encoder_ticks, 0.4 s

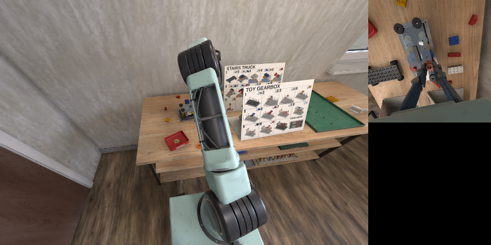R joints -12 47 -34 68 26 72 63, 637 -64 108, 0 0 -100, 99 12 0, 20. Torso joints 229. Base. Head -8 48. Camera -2 124 604, 66 -9 -74, -14 -99 0
1910,2586,1666,2818,2339,2870,2760,20,229,0,0,2048,1958,2593

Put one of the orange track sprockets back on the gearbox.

1910,2587,1666,2821,2339,2865,2759,9,229,0,0,2048,1960,2592
